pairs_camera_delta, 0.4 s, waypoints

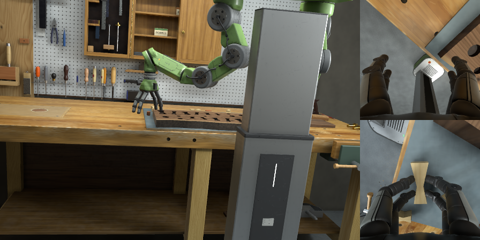R 560 37 1926, -8 97 21, -54 -22 81, 18, tips 18 -17 147, 18 18 147, -18 18 147, -18 -18 147. L -158 -53 1721, -8 97 21, 67 -11 74, 126, tips 18 74 147, 18 -74 147, -18 -74 147, -18 74 147. Base. Camera 1315, 8 -97 -22

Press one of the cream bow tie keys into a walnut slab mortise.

R: position x=+1 y=-9 z=-2 grip=-17 thumb thumb_x=+0 thumb_y=+9 thumb_z=-4 index index_x=+0 index_y=-13 index_z=-5 middle middle_x=+0 middle_y=-13 middle_z=-5 ring ring_x=+0 ring_y=+13 ring_z=-5 | L: position x=+0 y=+0 z=+0 | base forward=+0 left=+0 turn_left=+0.0
